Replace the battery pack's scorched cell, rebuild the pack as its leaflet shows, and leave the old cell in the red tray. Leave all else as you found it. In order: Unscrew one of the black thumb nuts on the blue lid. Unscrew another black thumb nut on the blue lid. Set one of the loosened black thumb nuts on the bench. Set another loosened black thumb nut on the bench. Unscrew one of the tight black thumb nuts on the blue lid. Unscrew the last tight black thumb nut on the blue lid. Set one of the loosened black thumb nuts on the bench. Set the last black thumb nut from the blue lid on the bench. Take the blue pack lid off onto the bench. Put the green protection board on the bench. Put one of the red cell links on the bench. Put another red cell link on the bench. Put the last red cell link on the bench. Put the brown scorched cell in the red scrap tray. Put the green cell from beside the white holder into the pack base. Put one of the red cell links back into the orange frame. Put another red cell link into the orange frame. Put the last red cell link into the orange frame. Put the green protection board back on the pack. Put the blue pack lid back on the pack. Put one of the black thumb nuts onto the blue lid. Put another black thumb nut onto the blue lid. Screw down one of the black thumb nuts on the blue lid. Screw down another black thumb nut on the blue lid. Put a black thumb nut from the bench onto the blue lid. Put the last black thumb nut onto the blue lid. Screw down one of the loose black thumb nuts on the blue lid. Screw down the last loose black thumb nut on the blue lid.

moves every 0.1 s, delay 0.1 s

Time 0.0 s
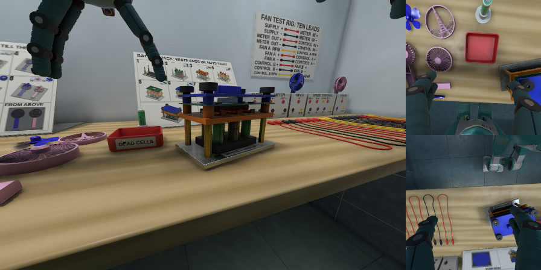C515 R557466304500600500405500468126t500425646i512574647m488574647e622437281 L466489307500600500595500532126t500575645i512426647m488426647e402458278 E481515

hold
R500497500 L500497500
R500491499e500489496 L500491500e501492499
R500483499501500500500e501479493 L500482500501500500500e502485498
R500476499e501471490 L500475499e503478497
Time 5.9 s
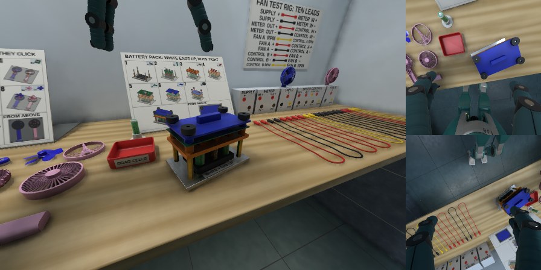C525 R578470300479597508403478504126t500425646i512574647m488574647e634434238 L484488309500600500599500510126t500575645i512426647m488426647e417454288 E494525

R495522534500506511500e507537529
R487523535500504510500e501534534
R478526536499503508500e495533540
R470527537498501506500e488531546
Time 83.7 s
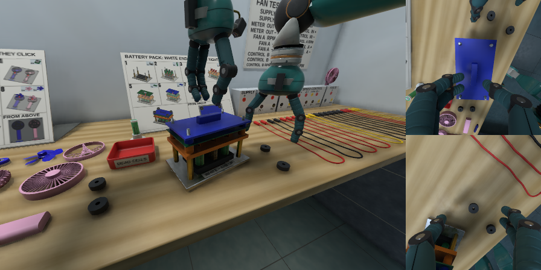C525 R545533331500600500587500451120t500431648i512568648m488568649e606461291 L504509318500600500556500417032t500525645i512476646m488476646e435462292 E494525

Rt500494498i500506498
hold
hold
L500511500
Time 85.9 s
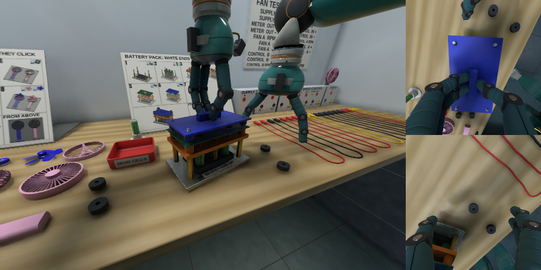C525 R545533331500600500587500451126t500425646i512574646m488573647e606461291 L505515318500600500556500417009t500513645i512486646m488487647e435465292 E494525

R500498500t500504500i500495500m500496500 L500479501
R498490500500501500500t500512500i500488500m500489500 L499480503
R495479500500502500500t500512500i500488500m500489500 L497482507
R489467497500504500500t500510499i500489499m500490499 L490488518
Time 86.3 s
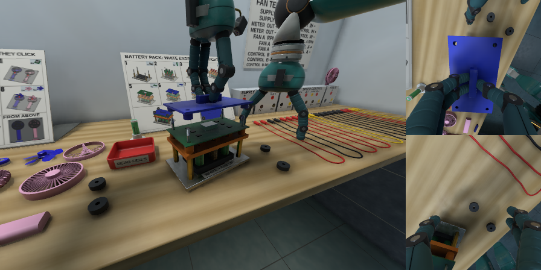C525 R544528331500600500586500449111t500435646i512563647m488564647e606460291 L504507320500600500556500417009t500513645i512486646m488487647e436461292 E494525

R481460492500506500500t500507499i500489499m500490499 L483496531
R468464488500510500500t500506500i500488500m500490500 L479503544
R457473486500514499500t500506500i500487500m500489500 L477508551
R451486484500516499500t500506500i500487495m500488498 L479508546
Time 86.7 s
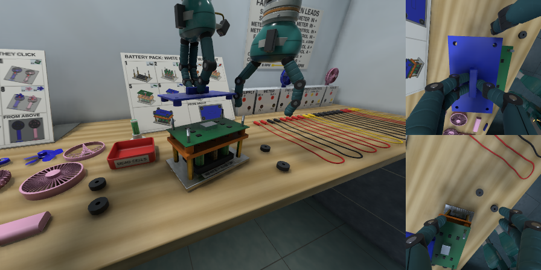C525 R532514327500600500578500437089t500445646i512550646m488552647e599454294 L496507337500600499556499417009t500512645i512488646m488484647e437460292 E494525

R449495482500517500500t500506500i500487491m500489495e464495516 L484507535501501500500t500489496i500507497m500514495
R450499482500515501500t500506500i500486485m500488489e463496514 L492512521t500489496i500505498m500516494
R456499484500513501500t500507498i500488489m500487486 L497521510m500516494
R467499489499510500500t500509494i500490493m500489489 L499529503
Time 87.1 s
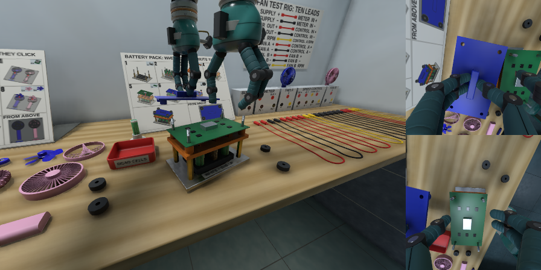C525 R511512319500600500561500421063t500453645i512531633m488535637e583452300 L491513347500600500555500416009t500513645i512488646m488485647e441462293 E494525

R478499493500507500500t500510490i500491498m500490494 L499534500
R489499497500504500500t500511487i500494499m500491498 L500536500
Rt500511489m500494500 L501536501
Rt500509493m500496500 L501532501
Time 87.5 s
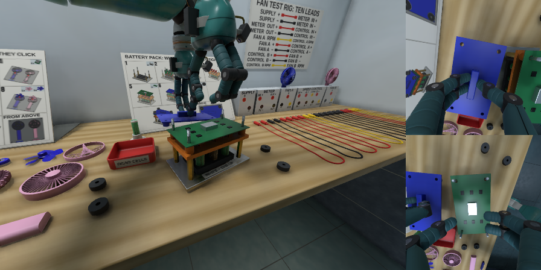C525 R505512318500600500555500417040t500467632i512523631m488524631e578452302 L491528347500600500555500417009t500513645i512488646m488485647e440470292 E494525

Rt500507497 L501526501
Rt500505500 L500514500
Rt500498503 L500505500
Rt500503500
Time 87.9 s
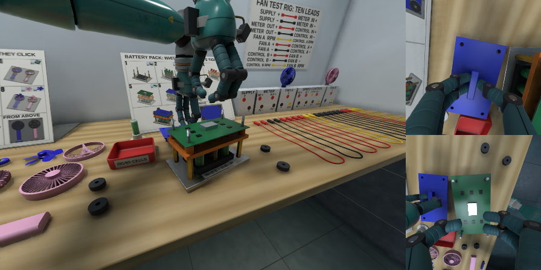C525 R505512318500600500556500417032t500473630i512523630m488522631e578452302 L491536348500600500555500416009t500513645i512488646m488485647e441474292 E494525

hold
R500502500 Lt500486494i500508497m500515494
R500510500 Lt500482491i500511495m500518492
R499520500 Lt500481491i500512495m500519492
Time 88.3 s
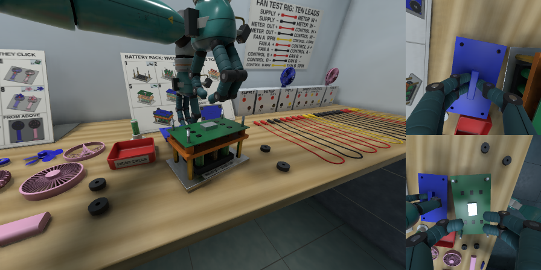C525 R505514318500600500556500417030t500476629i512523630m488522631e578453302 L491536348500600500555500416009t500513645i512488646m488485647e441474292 E494525

R500527500
R500528500 Lt500481491i500513495
R500525500
R499520500t500503500i500496500m500496500
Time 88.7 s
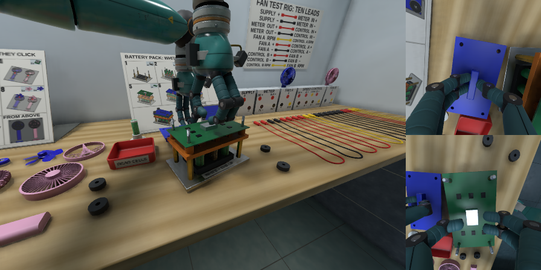C525 R505525318500600500556500417030t500476629i512523630m488522631e578459303 L491536348500600500555500416008t500513645i512488646m488486647e441474292 E494525

R499512500t500504500i500495500m500495500 Li500512495
R500504500t500504500i500495500m500495500
Rt500503500i500495500m500495500
Rt500503501i500496501m500496501 L500500500
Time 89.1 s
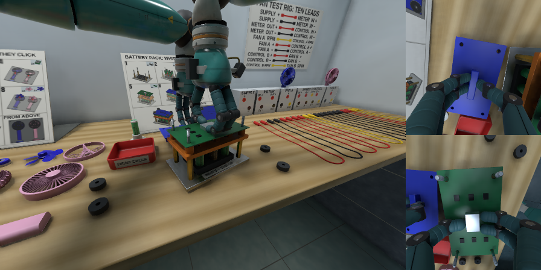C525 R505527318500600500556500417021t500480629i512518630m488517630e577461303 L491536348500600500555500416008t500513645i512488646m488486647e441474292 E494525

Rt500498501i500496501m500500501
Rt500501499i500498499m500498499
Rt500509495i500493496m500492496
R500501500t500516490i500488493m500487493
R500493500t500517490i500487493m500487493
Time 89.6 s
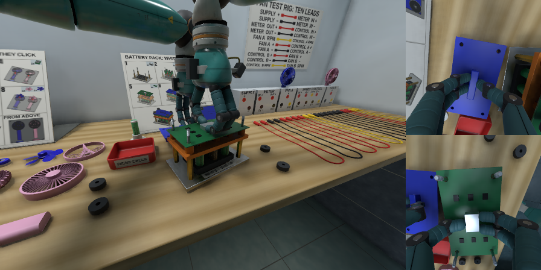C525 R505527318500600500556500417017t500481628i512515629m488515629e577461303 L491536348500600500555500416008t500513645i512488646m488486647e441474292 E494525

R500484500t500517490i500486493m500485493
R500478501
R499478501t500517490
R500480500
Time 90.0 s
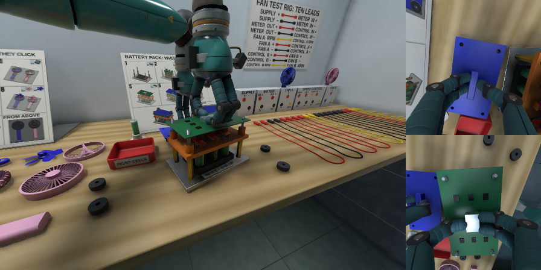C525 R505521318500600500556500417016t500482629i512515630m488515630e578457303 L491535348500600500555500416008t500513645i512488646m488486647e441473292 E494525

R501481501
R505484506
R510487513
R520495525 Lt500482491m500520491
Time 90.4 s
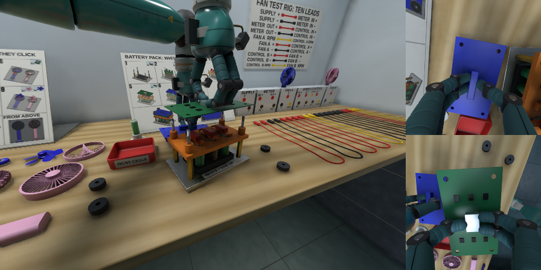C525 R506513320500600500556500417016t500482629i512515630m488515630e579453302 L491535348500600500555500416008t500513645i512488646m488486647e441474292 E494525

R529501536
R538505545
R542507548e516503496 L500501500501499499500
R542509548e511503497 L500506500505495498500
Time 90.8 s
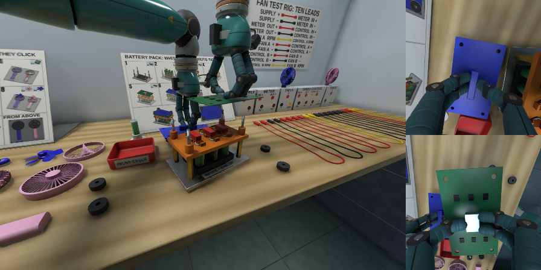C525 R519514336500600499556499417016t500482629i512515630m488515630e586455300 L491535348500600500555500417008t500513645i512488646m488486647e440474292 E494525

R539512546 L499511500509491496500
R531525537501501500500 L500512499507493496500
R523542527 L500512498503497498500t500486494i500509497m500515494
R514551517 L501507499t500495498i500503499m500505498
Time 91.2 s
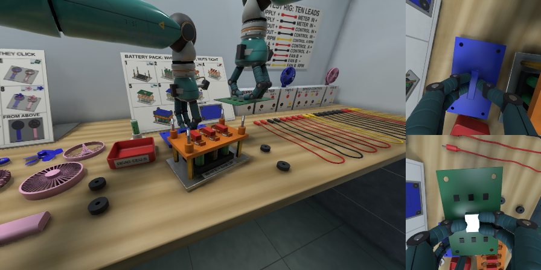C525 R535522353500600499555499416016t500482629i512515630m488515630e587461300 L491540347504599510563505422008t500513645i512488646m488486647e434477291 E494525

R507550509 Lt500501500i500499500m500499500
R503539503 L500500500t500502500i500498500m500498500
R502526501 L500498500499500500500t500503500i500497500m500497500
R501513501 L500488501496500502500t500504500i500496500m500496500
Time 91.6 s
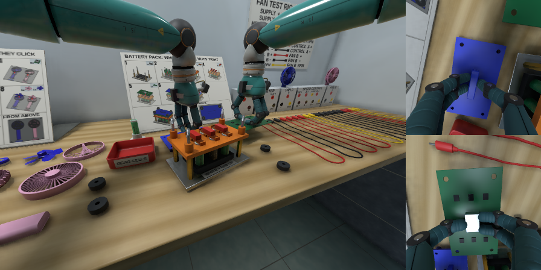C525 R538541357500600499555500416016t500482629i512515630m488515630e585469301 L491541347504599510563505422013t500515646i512486646m488484647e434477291 E494525

L500476502493499503500
L501465498493496503500i500497500m500499500
L502458492495491502500t500501500
L502455483497482501500t500501500m500501499
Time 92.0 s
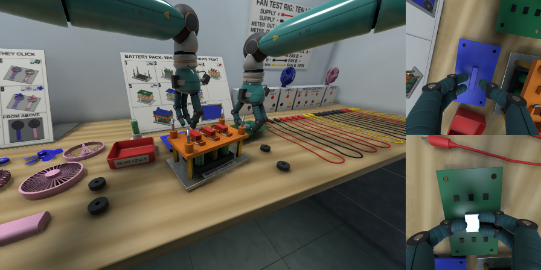C525 R538543357500600500555500416016t500482629i512515630m488515630e585470301 L491529347501600502566501425020t500519646i512483646m488481647e439469292 E494525

L502457475499473500500
L504468468500465500500
L506480465500458500500
L507490464499455500500
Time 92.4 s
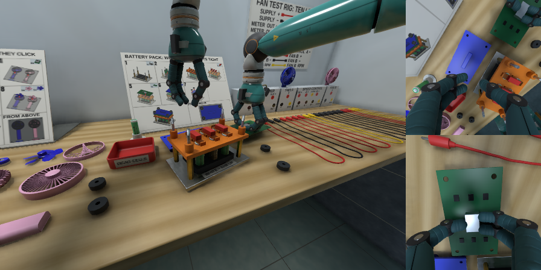C525 R538543357500600500555500416016t500482629i512515630m488515630e585470301 L493513335500600501592500460020t500519646i512482646m488482646e431463292 E494525

R500500500 L508496464499454500500
L507499464499454500500
L506499466499456499500
L504499472499464499500
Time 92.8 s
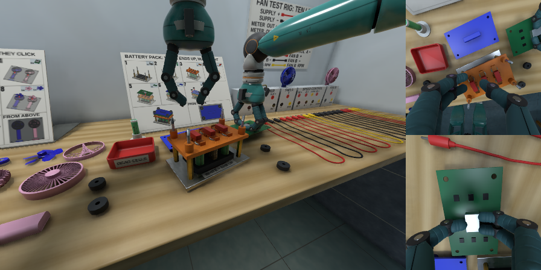C525 R538543357500600500555500416016t500482629i512515630m488515630e585470301 L496511320500600501597500526020t500520646i512482646m488482646e427464291 E494525

L503499479499473500500
L502500489499485500500
hold
hold
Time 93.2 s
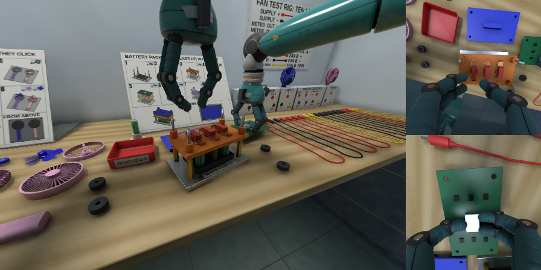C525 R538543357500600500555500416016t500482629i512515630m488515630e585470301 L497511312500600500583500556020t500520646i512482646m488482646e426464291 E494525

hold
R500507499t500514492i500488494m500487493 L501510500
R500514499t500512494i500490496m500489495 L501521501500501501500
R500516499t500510495i500491496m500490495 L502527501
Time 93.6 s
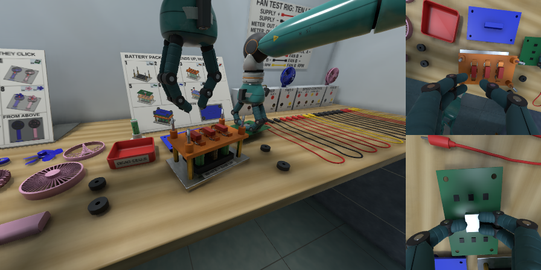C525 R538545357500600500555500416016t500482629i512515630m488515630e585472301 L497514313500600500583500556020t500520646i512482646m488482646e426466291 E494525

R499512500t500507497i500494498m500493497 L501526501
R500507500t500503499i500498499m500497499 L500524500
R500503500t500499500i500501500m500501500 L500519500t500495500i500504500m500504500
Rt500498500i500502500m500502500 L500511500t500494500
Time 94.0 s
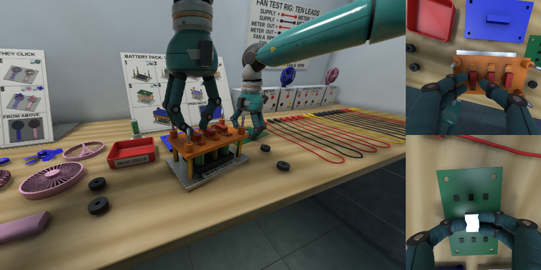C525 R538549357500600500555500416018t500481629i512516630m488515630e584473301 L497525313499600500583501555020t500519646i512482646m488482646e427472291 E494525

Rt500497500i500503500m500503500 Li500504500m500504500
Rt500496500i500504500m500504500 Lt500494500i500505500m500505500
Rt500495500i500506500m500507500 Lt500500499
Ri500507501m500507501 Lt500500499i500499500m500502500
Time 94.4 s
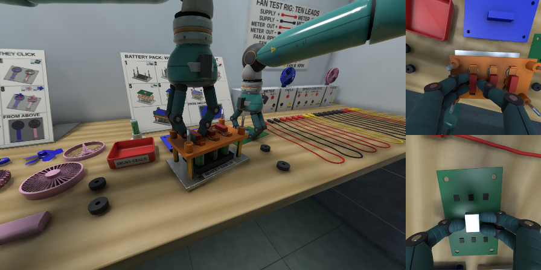C525 R538549357500600500555500416023t500478629i512518630m488518630e584473301 L498527313500600500583500555010t500514646i512486647m488486647e426472291 E494525

R500501500t500497501i500506501m500506501 Lt500494498i500503499m500503499
Ri500505501m500505501 Lt500488496i500506497m500505497
R500500500 Lt500486494i500509496m500508496
R500491500t500499501i500503501m500502501 Lt500488495
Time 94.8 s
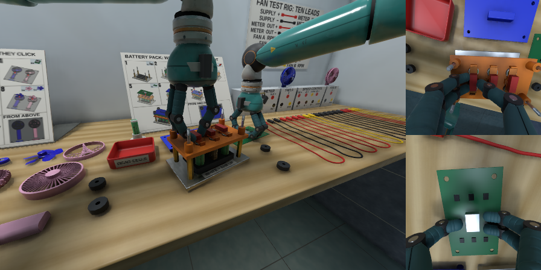C525 R538549357500600500555500416032t500475629i512524630m488524630e584473301 L497527313500600500583500555009t500513645i512487646m488487646e426472291 E494525

R500480500t500501501i500500501m500500501 L500498500i500509497m500509497
R499469500t500505499i500498500m500498500 L500487501
R499466499t500507498i500495499m500496499 L500476501
R500470500t500501500i500499500m500499500 L500469500
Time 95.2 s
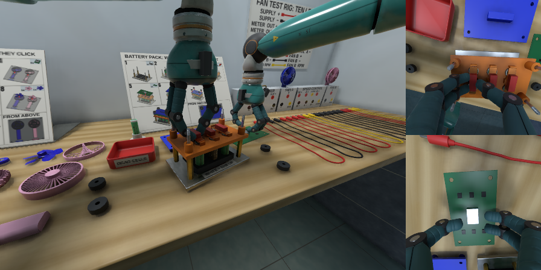C525 R538540357500600500555500416031t500477629i512524631m488524631e586468301 L497523313500600500583500555008t500512645i512487646m488487646e427469291 E494525

R501480500t500501499i500498499m500497499 L497470497
R500491500t500497501i500500501m500500501 L486478494
L472489490
R499500500 L457499483
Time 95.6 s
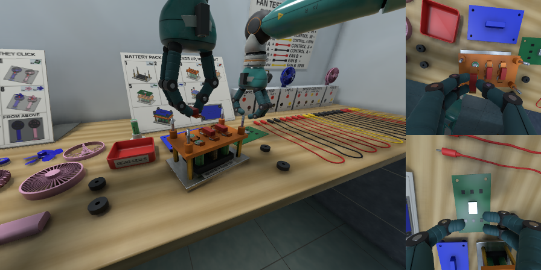C525 R538533357500600500555500416028t500478629i512522630m488522630e586465301 L493512311500600500583500555008t500512645i512487646m488487646e421464289 E494525

L449507477
L452523478
L461538483
L475548489
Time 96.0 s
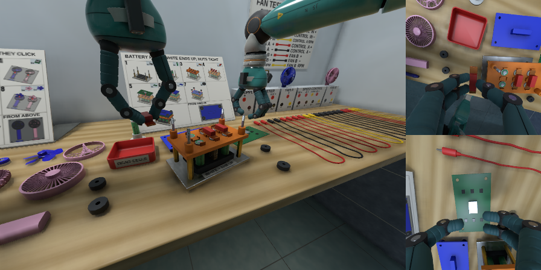C525 R538532357500600500555500416029t500476629i512523631m488523631e586465301 L474519303500600501583500555008t500512645i512487646m488487646e401470280 E494525

L487548495
L493540499
L495527502
L498514501
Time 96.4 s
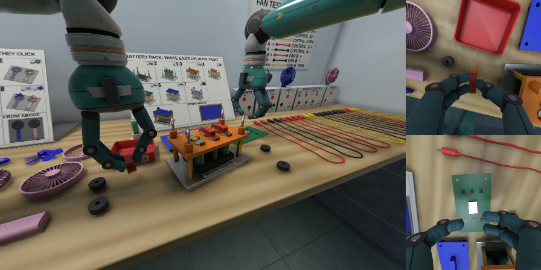C525 R538533357500600500555500416029t500476629i512523631m488523631e586465301 L468537301500600500583500555008t500512645i512487646m488487646e397478277 E494525

hold
hold
hold
Rt500498503i500502502m500502502
Rt500489510i500513510m500512510
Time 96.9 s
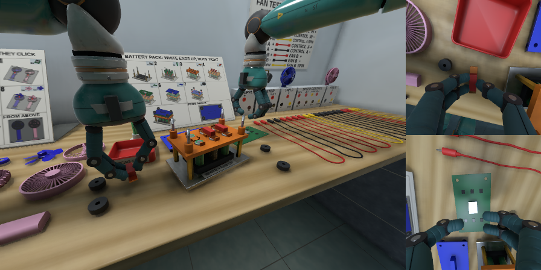C525 R538532357500600500555500416030t500476630i512523632m488523632e586465301 L467539301500600500583500555008t500512645i512487646m488487646e397479276 E494525

Rt500470517i500531516m500531516
Rt500458514i500539514m500539514
Rt500465507i500534506m500534506
Rt500481500
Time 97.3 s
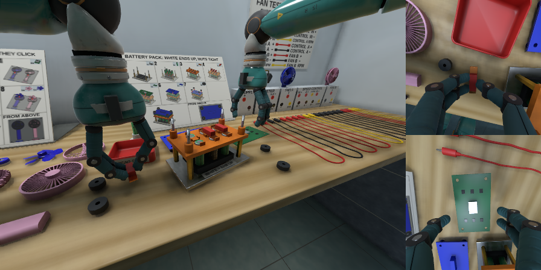C525 R538533357500600500555500416110t500436648i512562648m488562648e586465301 L467539301500600500583500555008t500512645i512487646m488487646e397479277 E494525

Rt500489498i500510499m500510499 Lt500490496i500510496
Rt500494498i500506499m500506499
Ri500504499m500504499
hold
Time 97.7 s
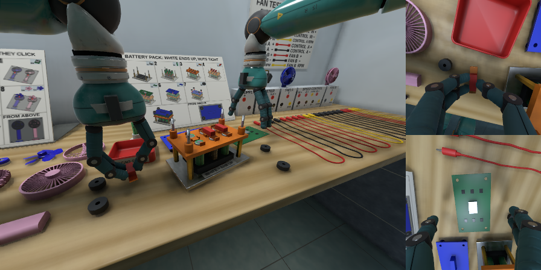C525 R538533357500600500555500416126t500426646i512573647m488573647e586465301 L467539301500600500583500555008t500512645i512487646m488487646e397479277 E494525

R498494497500503500500t500508500i500492500m500492500 L500504501
R495485493500509500500t500512500i500489500m500489500 L500510501
R490473488500518500500t500511500i500489500m500489500 L501514500
R485463482500527500500t500508499i500490499m500490499 L501514500
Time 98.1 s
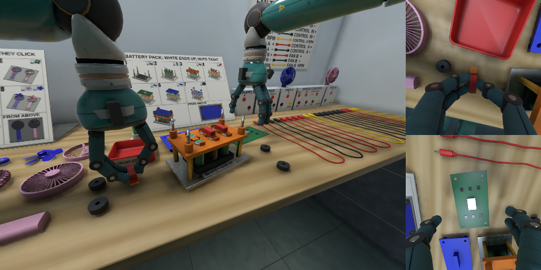C525 R535526354500600500543500410110t500436646i512563647m488563647e587462300 L468543301500600500583501555008t500512645i512487646m488487646e397481276 E494525

R480462476500534500500t500507499i500490499m500490499 L500510500t500495498i500505498m500505498
R476469469500542500500t500506500i500490500m500490500e500479498 L500505499t500499500i500501500m500501500
R473480466499546500500t500506500i500488500m500488500e497482499 Lt500501500i500498500m500498500
R472487464499547500500t500507500i500488500m500488500 L500500500t500503500i500497500m500497500
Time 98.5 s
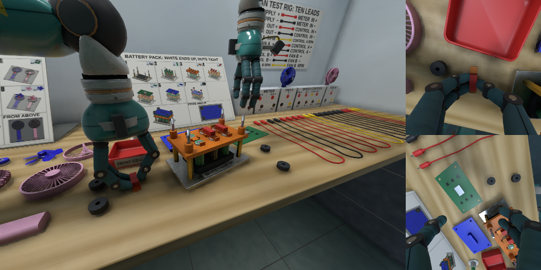C525 R525513342500600501485501401090t500444646i512551647m488551647e587453300 L468545301500600500583500555010t500513646i512486647m488486647e398482276 E494525

R473494465499547500500t500508500i500489500m500489500 L499494501t500504500i500496500m500496500
R473497467499547501500t500508500i500488500m500488500 L499481501t500504500
R476500471499540501500t500508500i500488500m500488500 L499472500t500504500i500498500
R482500478500531500500t500509500i500488500m500488500 L500471500
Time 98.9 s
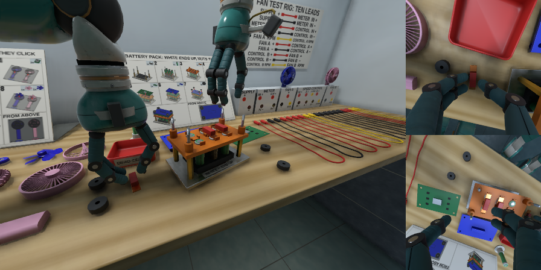C525 R514511328500600500428500431066t500453646i512536647m488536647e584450300 L467538301500600500583500555018t500518645i512482647m488482647e397479277 E494525

R490500486500519500500t500509500i500488500m500488500 L501479500
R496500494499508500500t500511500i500488500m500488500
Rt500512500i500489500m500489500
Rt500512500i500494500m500494500
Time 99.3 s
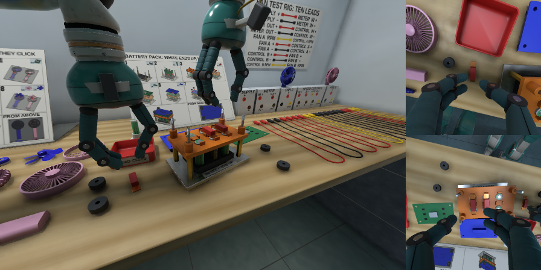C525 R511511324500600500417500444040t500465646i512522647m488523647e582449301 L468533301500600500583500555020t500519645i512482647m488482647e397476277 E494525

Rt500512500i500496500m500496500
Rt500506500
Rt500503499i500496499m500496499
Rt500502500i500499500m500499500 L500500500
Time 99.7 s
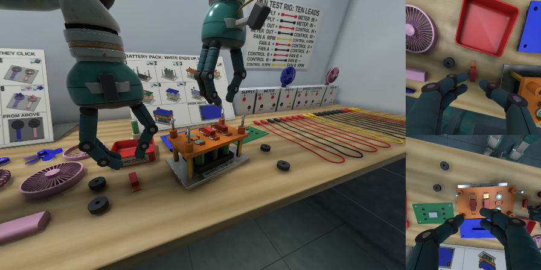C525 R511511324500600500417500444025t500476645i512518646m488518646e582449301 L468533301500600500583500555020t500519645i512482647m488482647e397476277 E494525

Rt500503499i500498499m500498499
R501500499t500507499i500496499m500496499
R502500498t500504500i500501500m500501500
Rt500502500i500499500m500499500
R501503499t500500501i500503501m500503501
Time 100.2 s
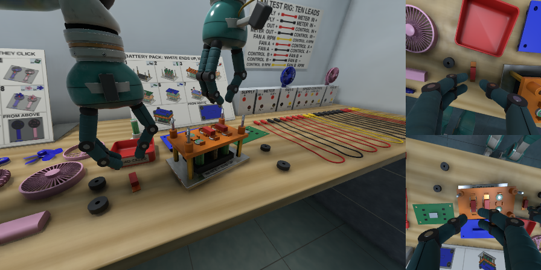C525 R512511324500600500417500444019t500481645i512516646m488516646e583449300 L468533301500600500583500555020t500519645i512482647m488482647e397476277 E494525

R500512500
R501522500500501500500
R500527501
R499526501
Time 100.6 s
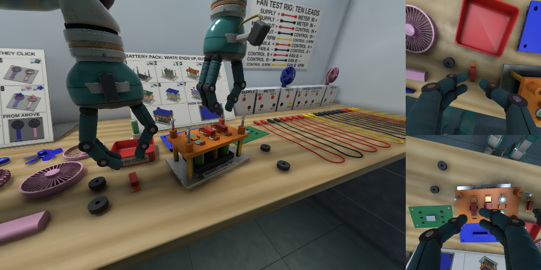C525 R512519324500600500417500444021t500481646i512518647m488518647e583453301 L468533301500600500583500555020t500519645i512482647m488482647e397476277 E494525

R500522499
R500516498t500505500i500495500m500495500
R500509498
Rt500505500i500494500m500494500
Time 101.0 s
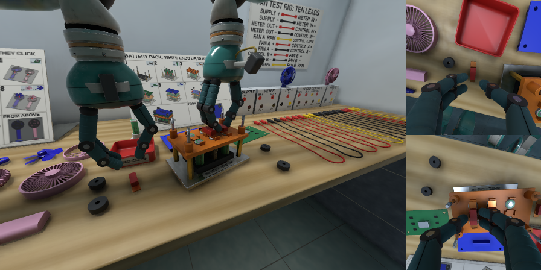C525 R512526323500600500417500445014t500484646i512515647m488515647e583457302 L468533301500600500583500555020t500519645i512482647m488482647e397476277 E494525

Rt500505500i500494500m500494500
Rt500501500i500494500m500494500
Rt500503499i500498499m500498499
Rt500508496i500495497m500495497
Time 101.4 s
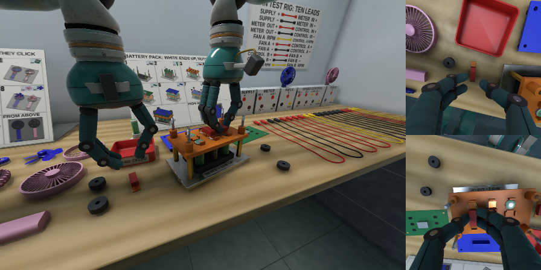C525 R512526323500600500417500445010t500485646i512512648m488512648e583457302 L468533301500600500583500555020t500519645i512482647m488482647e397476277 E494525

Rt500513494i500493496m500493496
Rt500513494i500492496m500492496
Ri500491496m500491496
R500496500 L500496500
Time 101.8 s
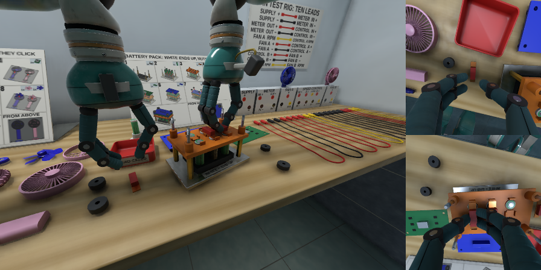C525 R512526323500600500417500445008t500487645i512512646m488512646e583457302 L468533301500600500583500555020t500519645i512482647m488482647e397476277 E494525

R499486500m500491497 L501486502
R499475500i500491497 L504475504
R502469499 L511465507
R507471499e507482495 L520462510
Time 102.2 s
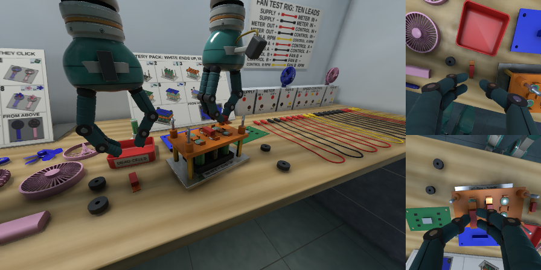C525 R512517323500600500417500445008t500487645i512512646m488512647e583452301 L470523303500600500583500555020t500519645i512482647m488482647e399471279 E494525

R518480499 L531467514500500500500
R531491499 L541476517
R546499499 L548486520
R556504499 L549494522
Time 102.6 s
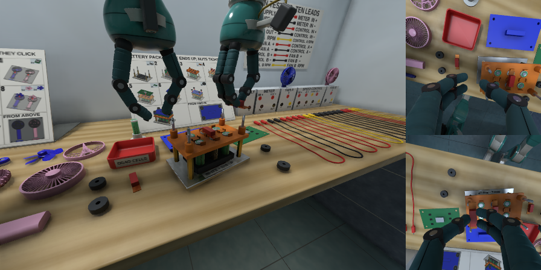C525 R525512323500600500417500445008t500487645i512512647m488512647e595449296 L486512310500600500583500555020t500519645i512482647m488482647e416466288 E494525

R559511498 L544497520
R556518497 L537498517
R549530498 L527499512501499499500
R541540499e526510480 L517500507
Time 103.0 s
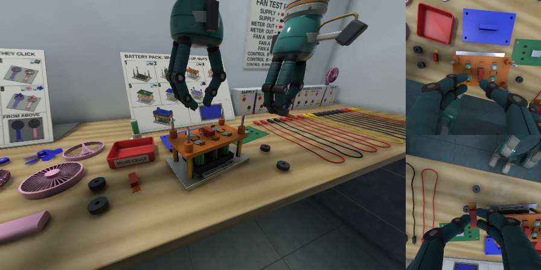C525 R548520322500600500417500445008t500487645i512512647m488512647e613452285 L502511317500600500583500556020t500519645i512482647m488482647e433464292 E494525

R533545500e518512486 L507500504
R525541500e512513491 L502500501
R519532500e508511494
R513519501
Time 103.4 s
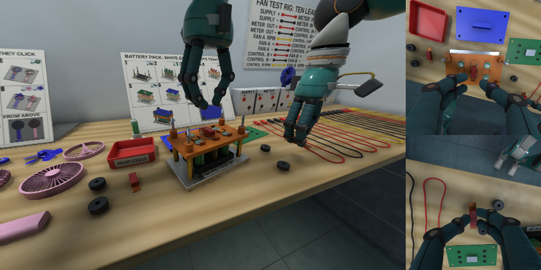C525 R560537321500600500417500445008t500487645i512512647m488512647e618457280 L504511318500600500583500556020t500519645i512482647m488482647e435464292 E494525

R506509501
hold
R500500500
hold
R500502499 L500502500
